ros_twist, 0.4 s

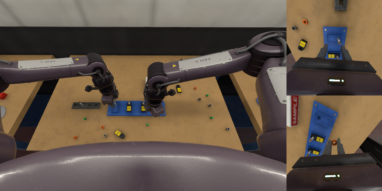R 362 -49 117, 0 0 -100, -88 -47 1, 17. L 431 175 99, 0 0 -100, 100 -6 0, 44. Base. Head 0 60. Camera 124 1 701, 50 0 -86, 0 -100 0

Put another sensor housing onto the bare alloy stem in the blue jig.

right_twist: {linear: {x: 0.153, y: 0.094, z: 0.000}, angular: {x: 0.01, y: -0.02, z: -0.40}}
right_gripper: {position: 0.000}
left_twist: {linear: {x: -0.180, y: -0.046, z: -0.042}, angular: {x: 0.00, y: 0.00, z: -0.55}}
left_gripper: {position: 0.044}
cmd_vel: {linear: {x: 0.000, y: 0.000}, angular: {z: 0.000}}
head: {pan: 0.00, tilt: 0.00}
